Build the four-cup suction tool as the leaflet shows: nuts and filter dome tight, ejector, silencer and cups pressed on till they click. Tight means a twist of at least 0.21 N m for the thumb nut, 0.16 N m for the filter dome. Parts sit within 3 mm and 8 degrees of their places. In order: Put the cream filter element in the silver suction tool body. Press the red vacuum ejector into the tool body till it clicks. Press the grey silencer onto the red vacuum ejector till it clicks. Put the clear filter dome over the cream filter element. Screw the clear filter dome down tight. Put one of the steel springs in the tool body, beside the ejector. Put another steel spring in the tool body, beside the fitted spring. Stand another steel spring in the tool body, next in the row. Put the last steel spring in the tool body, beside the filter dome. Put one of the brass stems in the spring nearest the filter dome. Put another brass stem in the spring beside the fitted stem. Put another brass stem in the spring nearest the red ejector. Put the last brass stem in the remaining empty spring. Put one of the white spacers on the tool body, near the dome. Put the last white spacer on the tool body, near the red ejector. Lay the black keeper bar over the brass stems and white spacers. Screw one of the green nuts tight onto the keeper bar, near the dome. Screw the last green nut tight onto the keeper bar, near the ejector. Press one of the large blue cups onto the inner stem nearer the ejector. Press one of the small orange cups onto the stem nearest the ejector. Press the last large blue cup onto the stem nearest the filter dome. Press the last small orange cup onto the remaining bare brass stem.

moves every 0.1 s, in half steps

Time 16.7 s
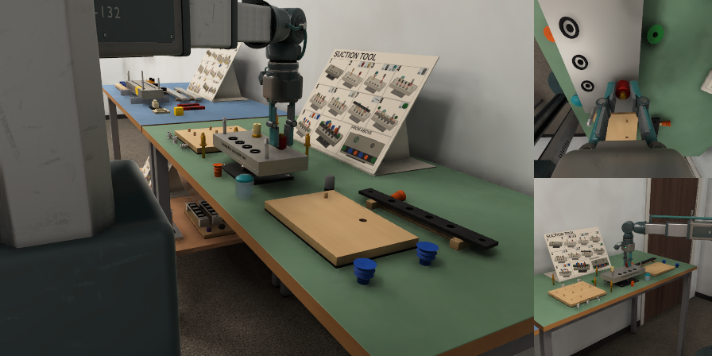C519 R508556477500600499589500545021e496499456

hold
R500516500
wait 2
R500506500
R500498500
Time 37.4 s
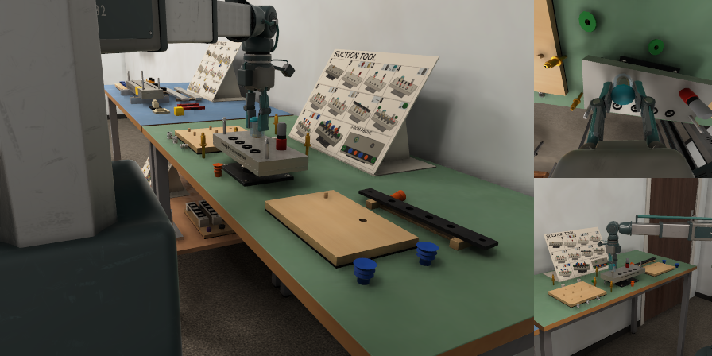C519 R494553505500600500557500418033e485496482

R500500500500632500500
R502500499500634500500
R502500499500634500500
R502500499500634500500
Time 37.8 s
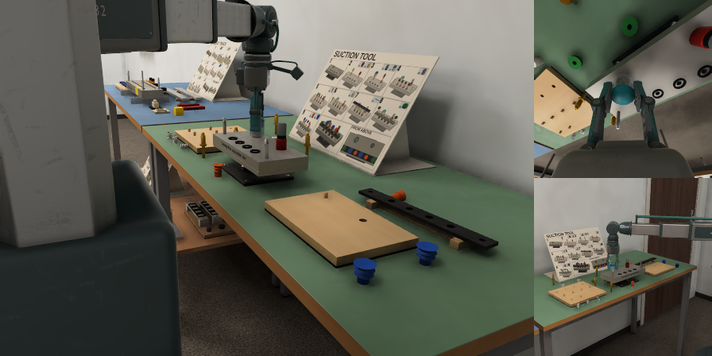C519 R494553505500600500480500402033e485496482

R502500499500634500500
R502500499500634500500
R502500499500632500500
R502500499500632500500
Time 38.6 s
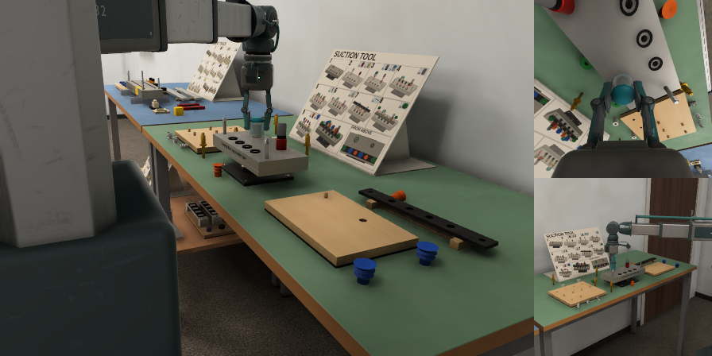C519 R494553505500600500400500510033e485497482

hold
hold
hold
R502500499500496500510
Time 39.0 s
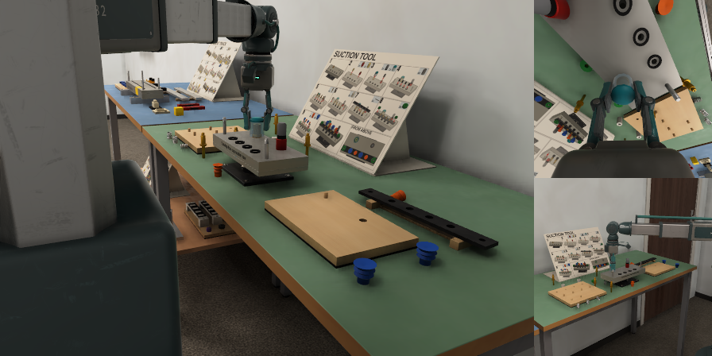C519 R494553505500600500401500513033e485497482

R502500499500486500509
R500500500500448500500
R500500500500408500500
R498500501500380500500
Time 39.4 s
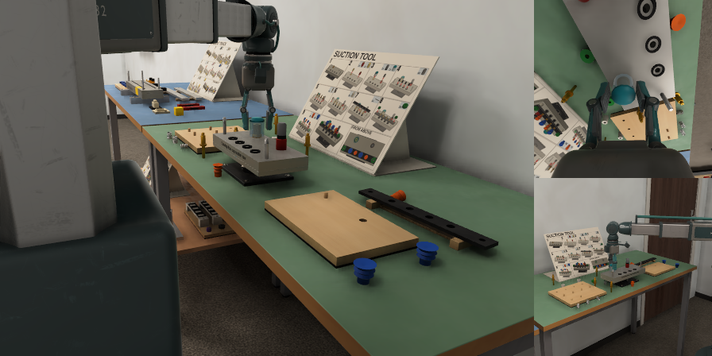C519 R494553505500600500402500478042e485497482

R500500500500370500500
R500500500500366500500
R500500500500366500500
R500500500500364500500
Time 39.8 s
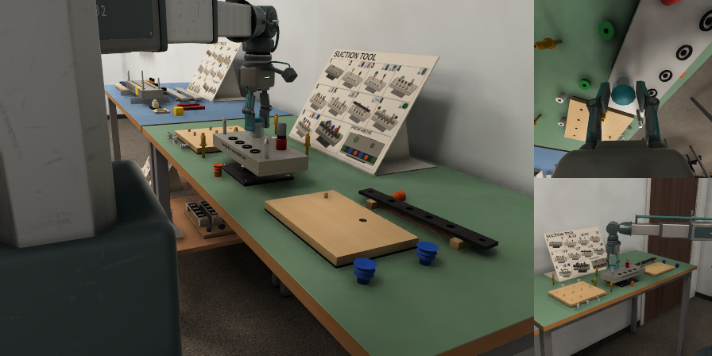C519 R494553505500600500449500414042e485497482

R500500500500366500500
R500500500500366500500
R500500500500366500500
R500500500500364500500
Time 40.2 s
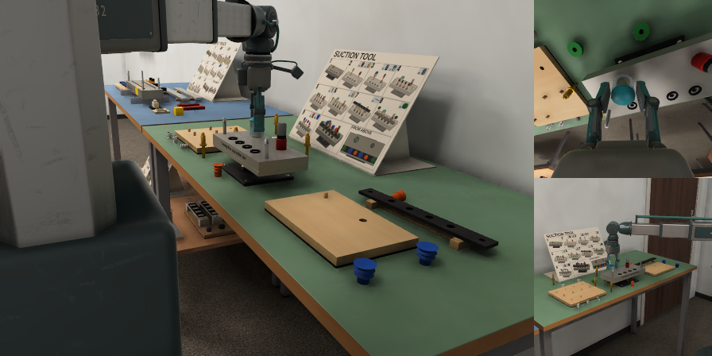C519 R494553505500600500527500404042e485497482

R500500500500364500500
R500500500500366500500
R500500500500366500500
R500500500500366500500
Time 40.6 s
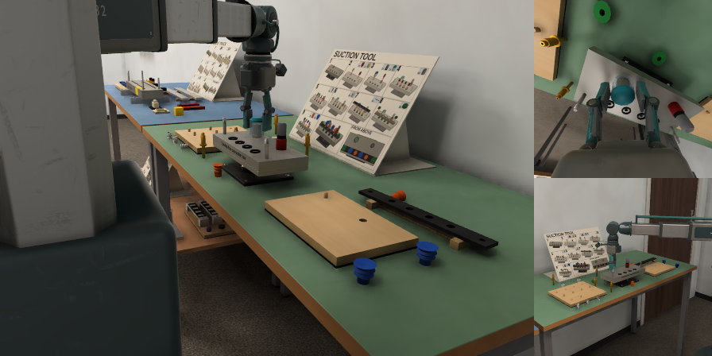C519 R494553505500600500589500454042e485497482

R500500500500366500500
R500500500500366500500
R500500500500364500500
R500500500500364500500
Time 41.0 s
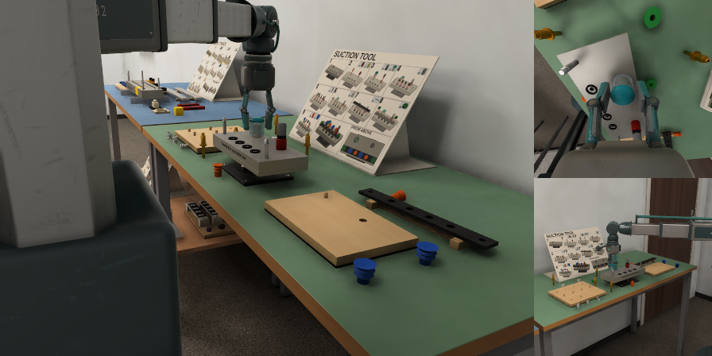C519 R494553505500600500597500524042e485497482

R500500500500366500500
R500500500500366500500
R500500500500366500500
R500500500500366500500
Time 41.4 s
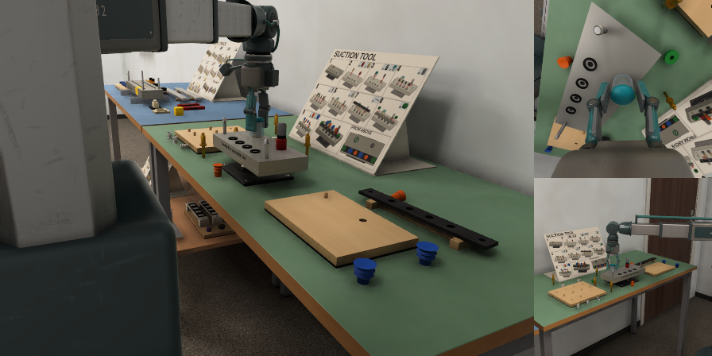C519 R494553505500600500540500592042e485497482

R500500500500366500500
R500500500500364500500
R500500500500364500481
R500500500500366500500
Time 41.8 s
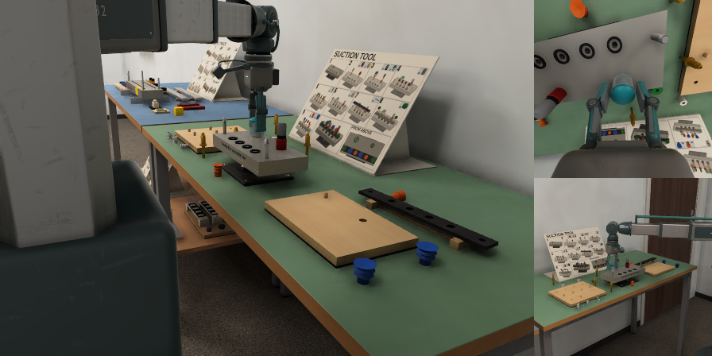C519 R494553505500600500460500592042e485497482

R500500500500380500500
R500500500500456500500
R500500500500542500500
R500500500500606500500
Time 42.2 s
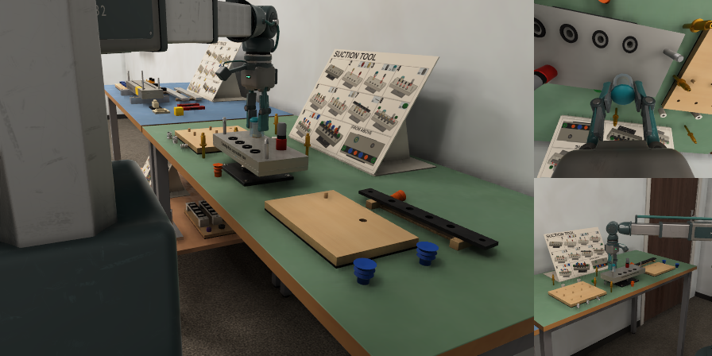C519 R494553505500600500445500584033e485497482

R500500500500628500500
R500500500500634500500
R500500500500634500500
R500500500500634500500
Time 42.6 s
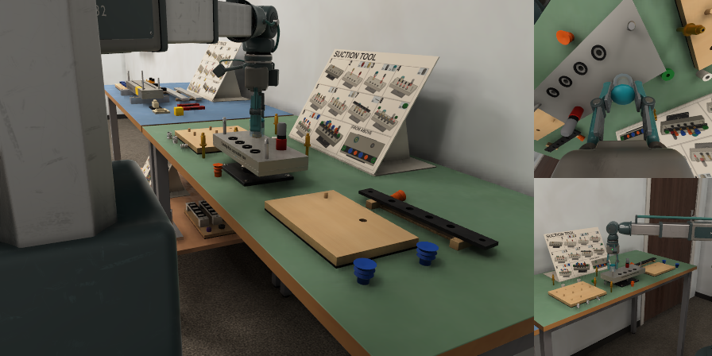C519 R494553505500600500523500597033e485497482

R500500500500634500500
R501500502500636500500
R501500502500636500500
R501500502499636498500
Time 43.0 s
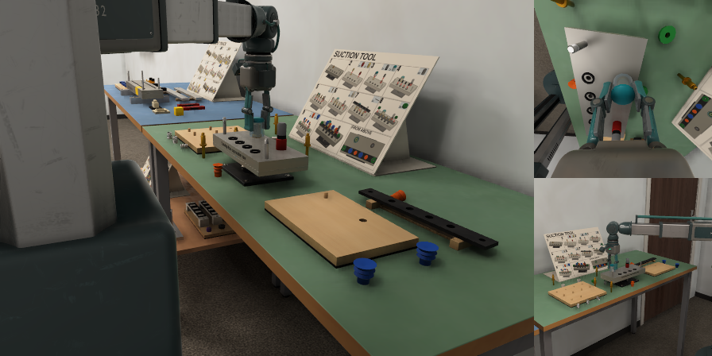C519 R494553505499600500587500550033e485497482

R501500502499634498500
R501500502500634500500
R501500502500634500500
R501500502500636500500
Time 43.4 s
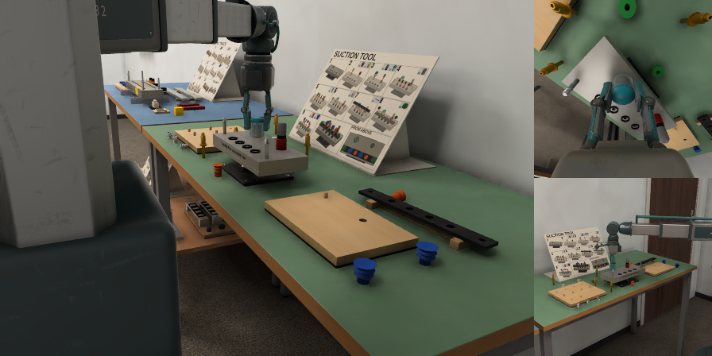C519 R494553505500600500596500471033e485497481

R501500502498636501500
R501500502498634501500
R503500501498634501500
R503500501500634500500
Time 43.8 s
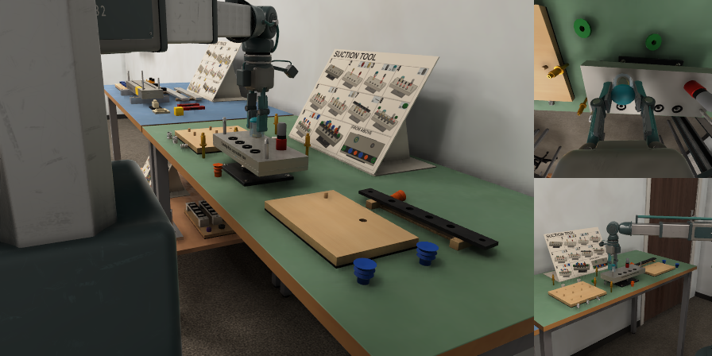C519 R494554505500600500545500411033e485497482

R503500501500636500500
R503500501498636501500
R503500501498636501500
R503500501500634500500
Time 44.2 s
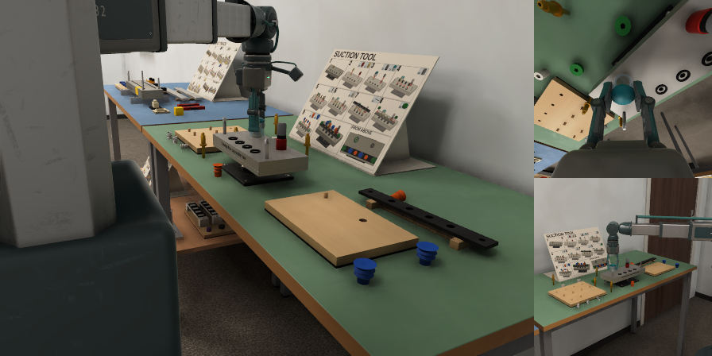C519 R494554505500600500465500406033e485497482

R503500501500634500500
R502500499500634500500
R502500499500636500500
R502500499500636500500
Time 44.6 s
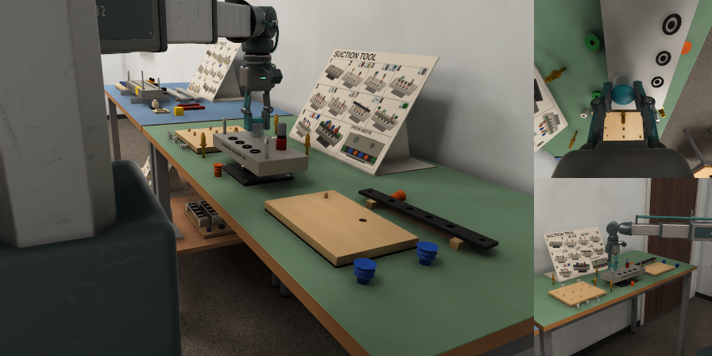C519 R494554505500600500408500461033e485497482

R502500499500628500500
R502500499500588500500
R502500499500546500500
hold
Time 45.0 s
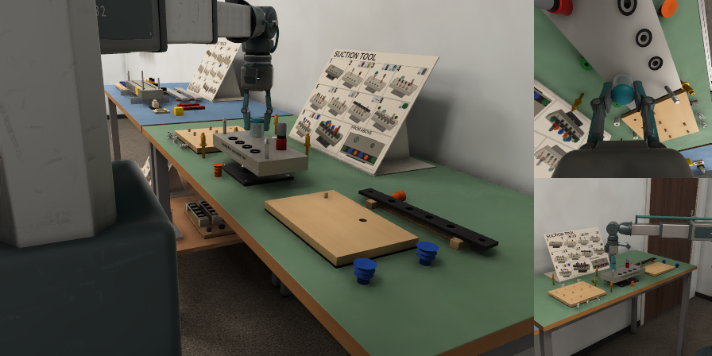C519 R494554505500600500400500510033e485497482

hold
hold
R502500499500496500510
R502500499500486500509
R502500499500448500500
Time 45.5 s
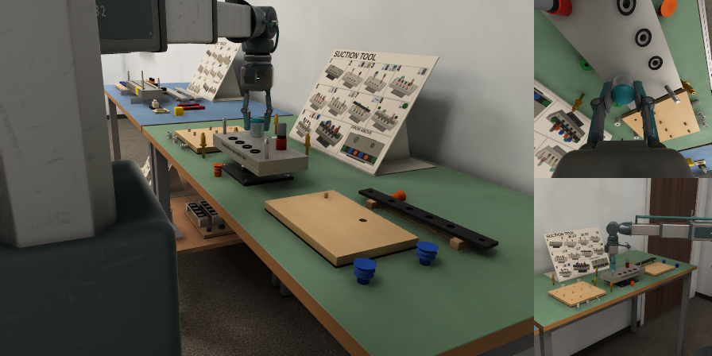C519 R494554505500600500400500508035e485497482

R500500500501408502500
R498500501501378502500
R498500501500368500500
R500500500500366500500
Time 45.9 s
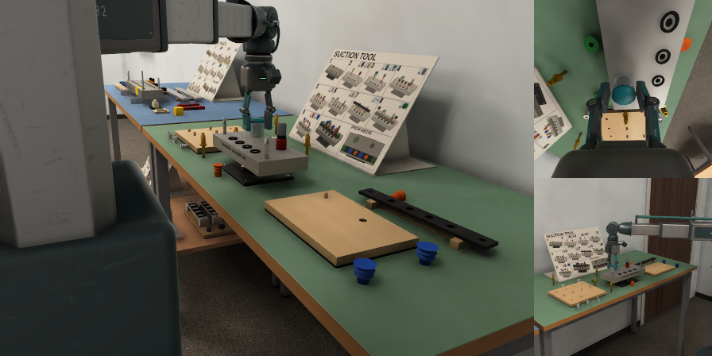C519 R495554505500600500415500448042e485497482

R500500500500366500500
R500500500500366500500
R500500500500366500500
R500500500500366500500
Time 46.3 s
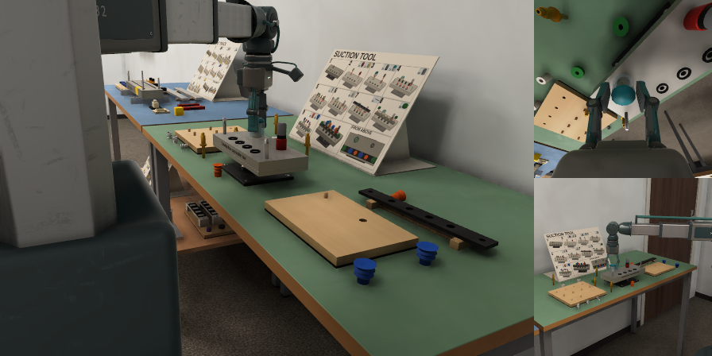C519 R495554505500600500480500402042e485497482

R500500500500366500500
R500500500500366500500
R500500500500366500500
R500500500500366500500
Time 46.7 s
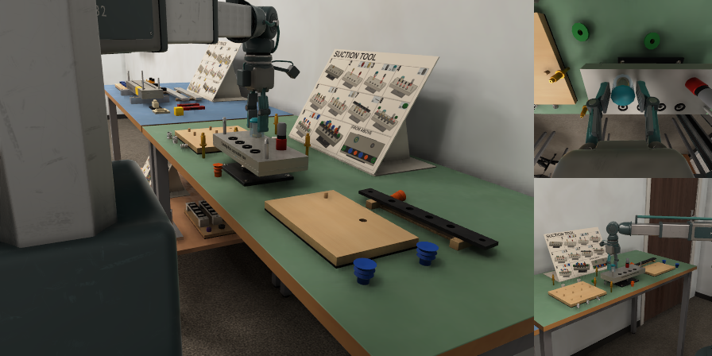C519 R495554505500600500557500418042e485497482

R500500500500366500500
R500500500500366500500
R500500500500366500500
R500500500500366500500
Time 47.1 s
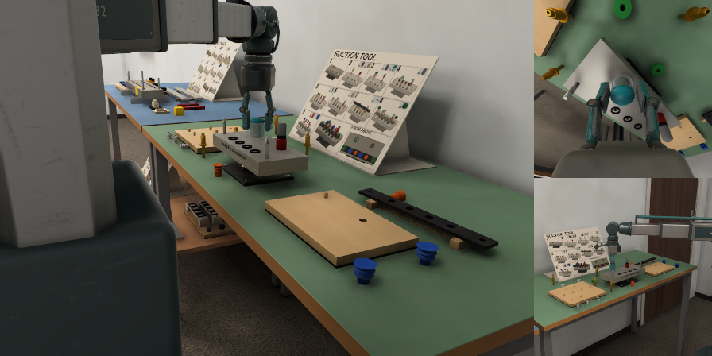C519 R495554505500600500599500485042e485497482

R500500500500366500500
R500500500500366500500
R500500500500366500500
R500500500500366500500
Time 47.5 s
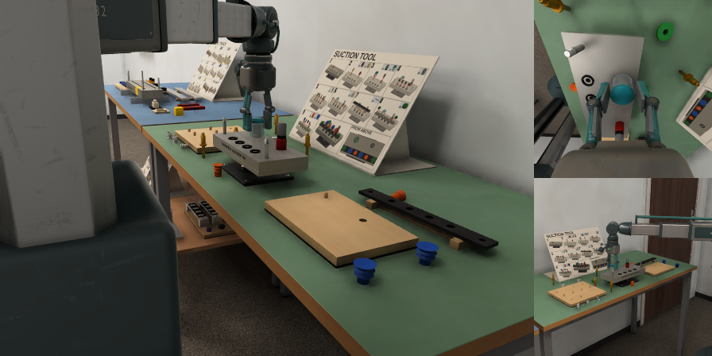C519 R495554505500600500585500553042e485497482

R500500500500366500500
R500500500500366500500
R500500500500366500500
R500500500500366500500
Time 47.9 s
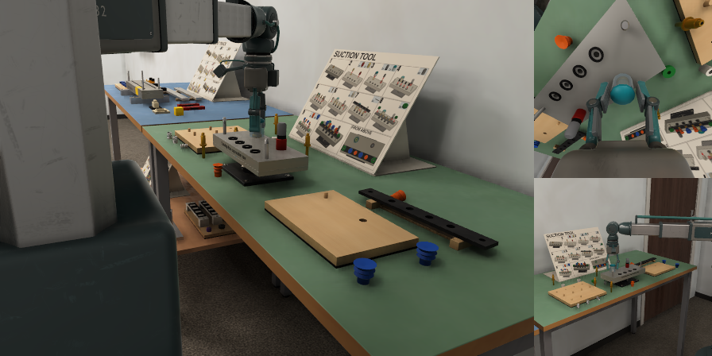C519 R495554505500600500509500600042e485497482

R500500500500366500481
R500500500500366500500
R500500500500382500500
R500500500500458500500
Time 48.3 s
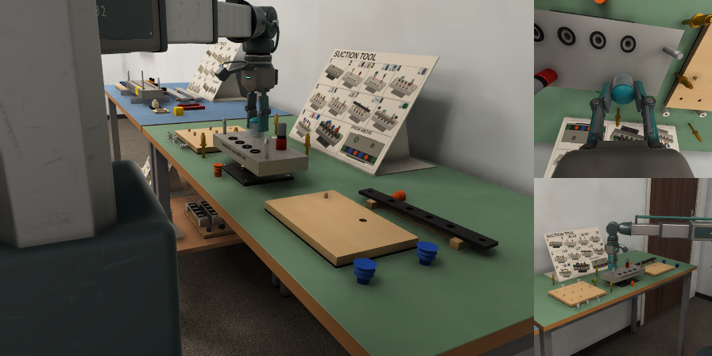C519 R495554505500600500435500576034e485497482

R500500500500544500500
R500500500500604500500
R500500500500628500500
R500500500500634500500
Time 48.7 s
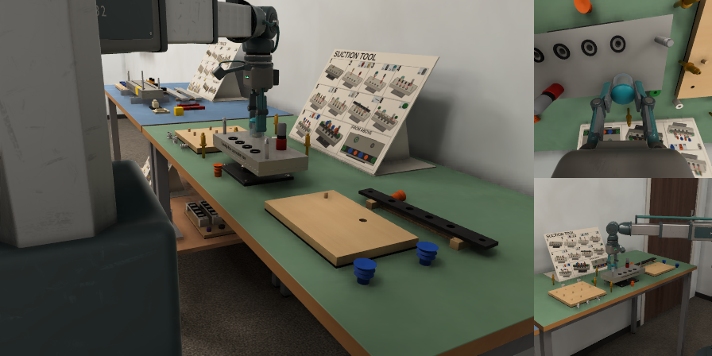C519 R495554505500600500472500596033e485497482

R500500500500634500500
R500500500500634500500
R500500500500634500500
R501500502500636500500
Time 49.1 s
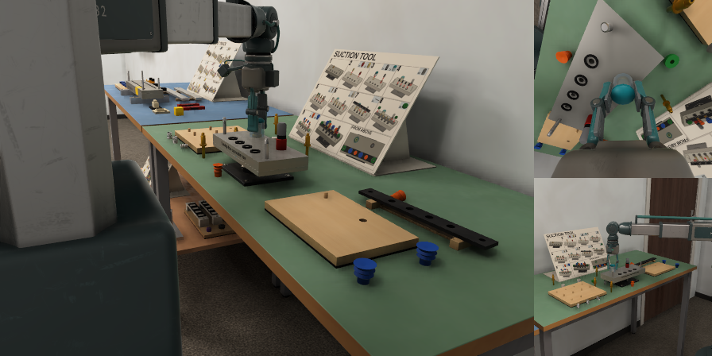C519 R495554505500600500550500586033e485497482

R501500502500636500500
R501500502500636500500
R501500502500634500500
R501500502500634500500
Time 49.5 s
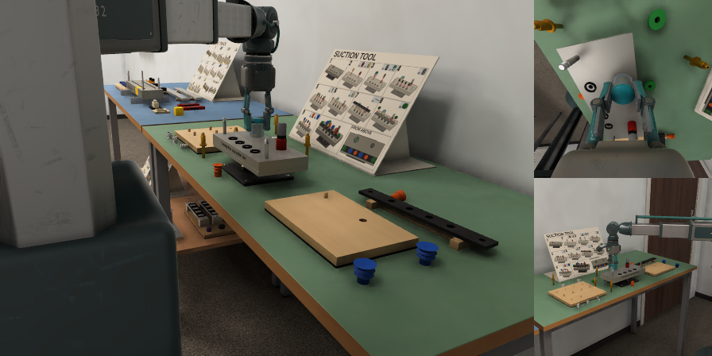C519 R494554505500600500595500532033e485497482

R501500502500634500500
R501500502500634500500
R501500502500634500500
R501500504500636500500
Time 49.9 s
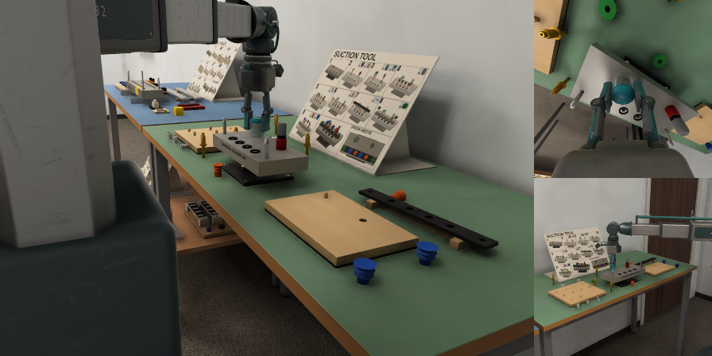C519 R494554505500600500583500444033e485497481

R503500501500636500500
R503500501500636500500
R503500501500634500500
R503500501498634501500
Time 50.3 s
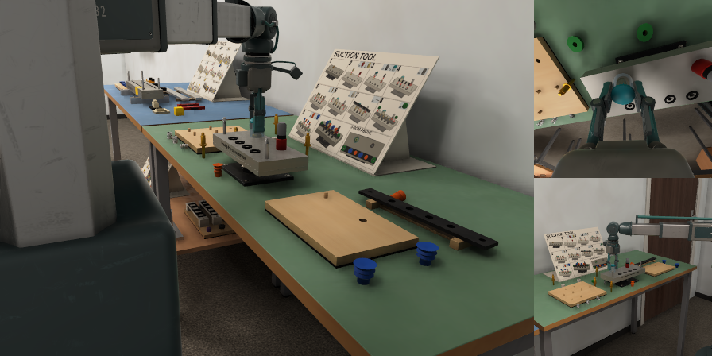C519 R494554505500600500516500401033e485497481

R503500501498634501500
R503500501498636501500
R503500501498636501500
R502500499500636500500
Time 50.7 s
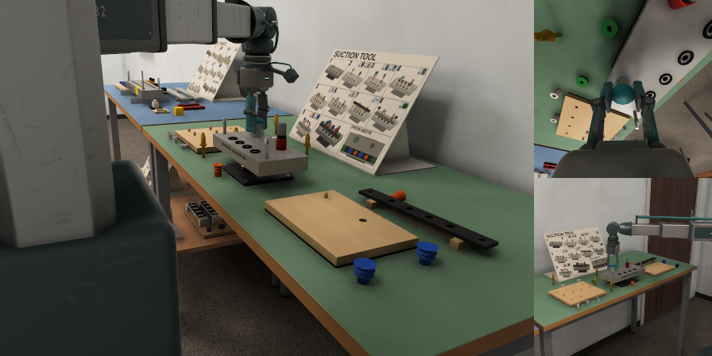C519 R494554505500600500439500421033e485497482

R502500499500634500500
R502500499500634500500
R502500499500626500500
R502500499500590500500
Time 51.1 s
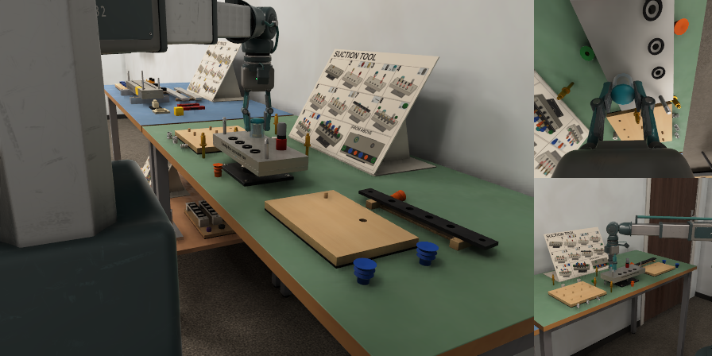C519 R494554505500600500401500489033e485497482

hold
R502500499500516500500
hold
hold
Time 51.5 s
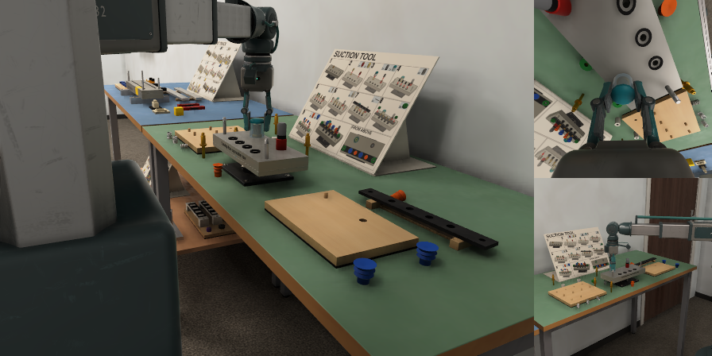C519 R494554505500600500401500510033e485497482

R502500499500496500510
R502500499500486500509
R502500499500450500500
R500500500501412502500
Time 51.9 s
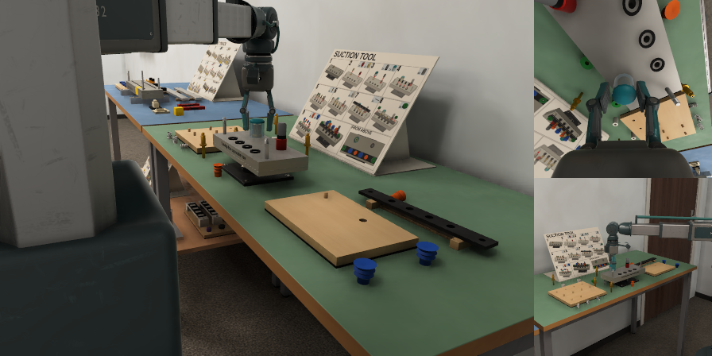C519 R495554505500600500400500500043e485497482

R498500501501386502500
R498500501500376500500
R498500501500374500500
R500500500500372500500
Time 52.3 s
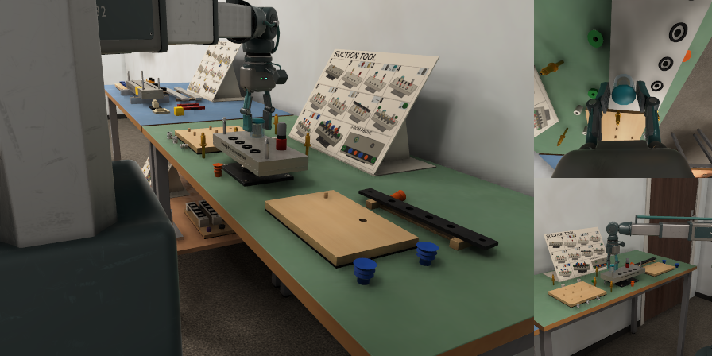C519 R494554505500600500425500434043e485497482

R500500500500372500500
R500500500500372500500
R500500500500372500500
R500500500500372500500
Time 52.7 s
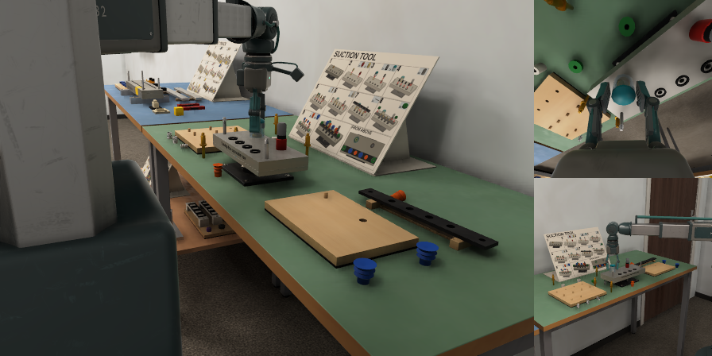C519 R494554505500600500492500400043e485497482

R500500500500372500500
R500500500500374500500
R500500500500374500500
R500500500500374500481
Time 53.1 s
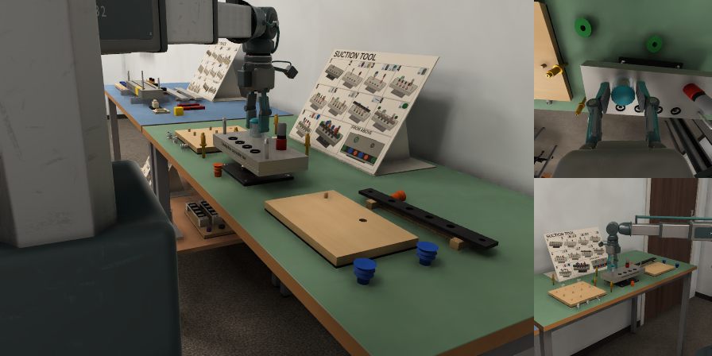C519 R495554505500600500564500423043e485497482

R500500500500372500500
R500500500500386500500
R500500500500458500500
R500500500500540500500
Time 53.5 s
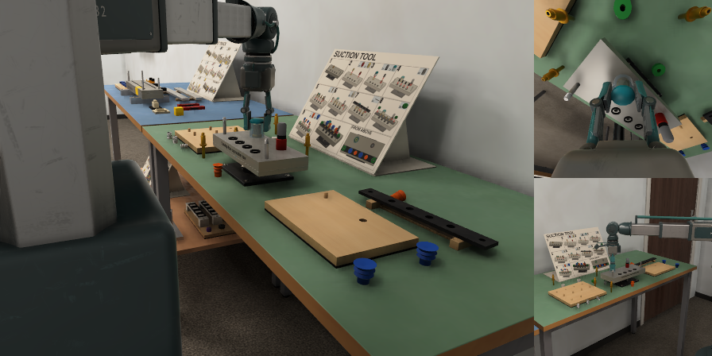C519 R494554505500600500597500475035e485497482

R500500500500600500500
R500500500500622500500
R500500500500628500500
R500500500500628500500
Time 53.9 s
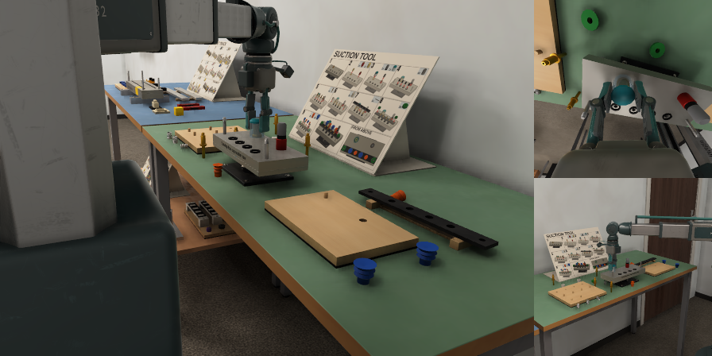C519 R495554505500600500562500422035e485497482

R500500500500630500500
R500500500500630500500
R500500500500628500500
R500500500500628500500
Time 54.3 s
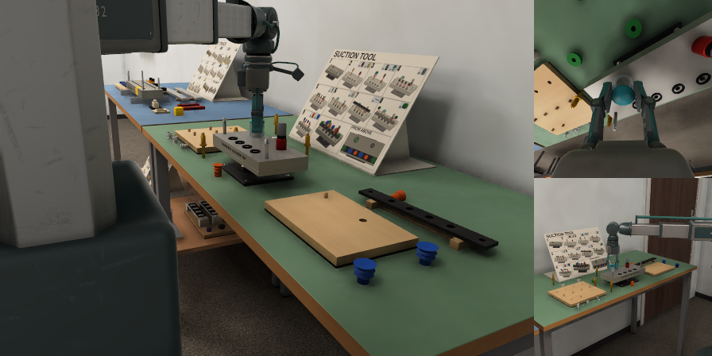C519 R495554505500600500489500401035e485497482

R500500500500628500500
R500500500500628500500
R499500503500628500500
R501500502500622500500
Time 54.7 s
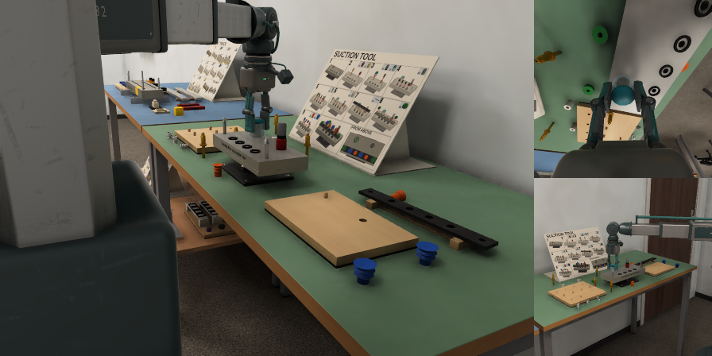C519 R495554505500600500423500437035e485497482

R501500502500586500500
R501500502500546500500
hold
hold
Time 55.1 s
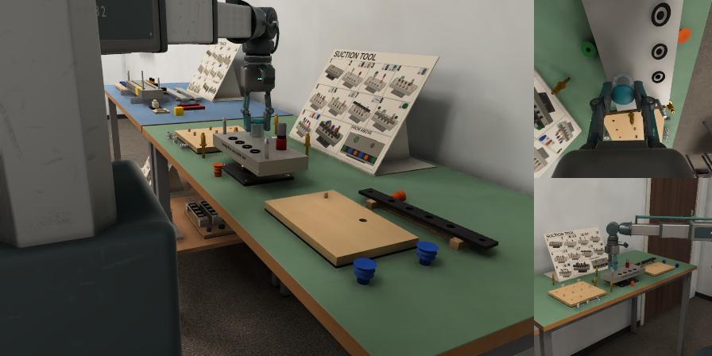C519 R494554505500600500405500469035e485497482

hold
R501500502500502500510
R500500500500502500508
hold
hold
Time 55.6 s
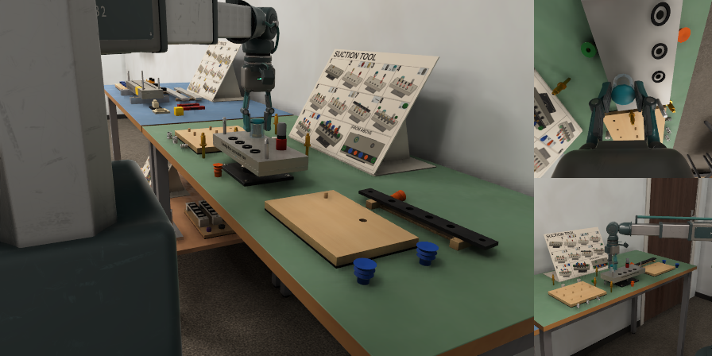C519 R494554505500600500405500470041e485497482

R500500500
hold
R500498500
R500486500
R500468500
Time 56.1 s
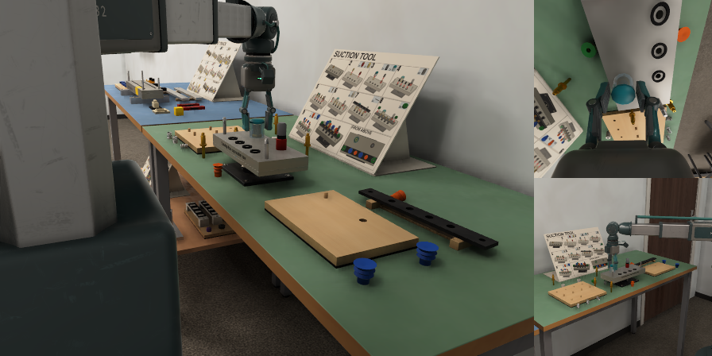C519 R494553505500600500404500470043e485497482

R500444500
R497428503500496500488
R482434515500486500500
R462452532500472500500
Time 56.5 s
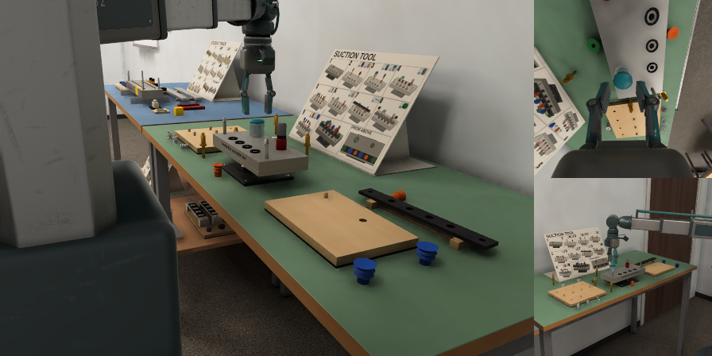C519 R494543506500600500405500468041e484487482

R436478554500454500500
R417496571500440500500
R405510579500430500500
R401520582500424500500
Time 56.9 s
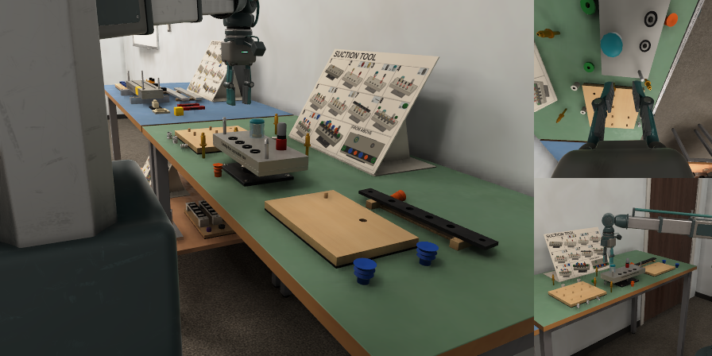C519 R481540517500600500421500439031e473485493

R401528581500420500500
R401532581500418500500
R403536580501418502500
R403540580501418502500
